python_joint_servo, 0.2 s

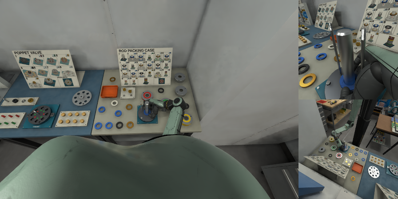R joints -14 10 80 53 -91 -37, 421 290 38, -57 28 -77, 42 91 2, 28, tips 22 24 130, 22 88 131, 8 54 75, -14 51 67. Torso joints 764. Base. Head 34 58. Camera 86 38 880, 44 30 -85, 56 -83 0
arm.servo_j([-0.242, 0.174, 1.401, 0.927, -1.591, -0.652])
arm.gripper.move(0.028)
arm.move_thumb(0.022, 0.024, 0.130)
arm.move_index(0.022, 0.088, 0.131)
arm.move_middle(0.008, 0.054, 0.075)
arm.move_ring(-0.014, 0.051, 0.067)
torso.move(0.764)
base.move(0.000, 0.000, 0.000)
head.move(0.598, 1.010)

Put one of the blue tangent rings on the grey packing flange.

arm.servo_j([-0.244, 0.174, 1.395, 0.924, -1.589, -0.649])
arm.gripper.move(0.013)
arm.move_thumb(0.022, 0.032, 0.127)
arm.move_index(0.024, 0.080, 0.128)
head.move(0.596, 1.010)
